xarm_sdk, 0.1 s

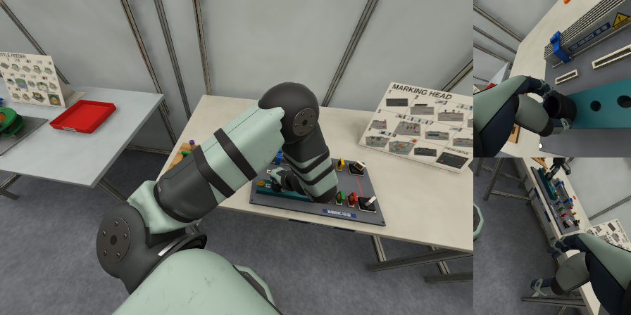R 322 -485 182, 0 0 -100, 57 82 0, 51, tips 12 8 104, 20 71 105, 5 71 105, -8 34 56. L 468 136 67, 0 0 -100, -46 -89 0, 41, tips 14 -12 104, 21 -65 105, 5 -66 105, -8 -36 47. Base. Head 40 52. Camera 112 45 653, 47 40 -78, 64 -76 0
right.set_servo_cartesian([322.1, -484.6, 182.4, 179.9, 0.0, 144.9])
right.set_gripper_position(534)
right.move_thumb(12.3, 7.6, 104.4)
right.move_index(20.1, 70.8, 105.3)
right.move_middle(5.0, 70.9, 105.3)
right.move_ring(-8.2, 33.9, 55.6)
left.set_servo_cartesian([467.6, 136.4, 67.0, -179.9, 0.2, -27.4])
left.set_gripper_position(430)
left.move_thumb(13.8, -12.2, 104.4)
left.move_index(20.6, -65.3, 105.2)
left.move_middle(5.3, -65.9, 104.6)
left.move_ring(-8.1, -35.6, 47.3)
base.move(0.0, 0.0, 0.0)
head.move(40.1, 51.6)

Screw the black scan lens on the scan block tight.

right.set_servo_cartesian([321.8, -485.0, 182.4, 179.9, 0.0, 144.9])
right.set_gripper_position(539)
right.move_thumb(12.4, 6.8, 104.5)
right.move_index(20.2, 70.9, 105.3)
right.move_middle(5.0, 71.1, 105.3)
right.move_ring(-8.2, 33.8, 55.7)
left.set_servo_cartesian([467.2, 136.8, 66.6, -180.0, -0.2, -55.4])
left.set_gripper_position(275)
left.move_thumb(15.0, -36.2, 99.1)
left.move_index(19.2, -53.3, 103.1)
left.move_middle(5.3, -55.0, 101.8)
left.move_ring(-8.1, -34.8, 48.0)
base.move(0.1, 0.1, 0.0)
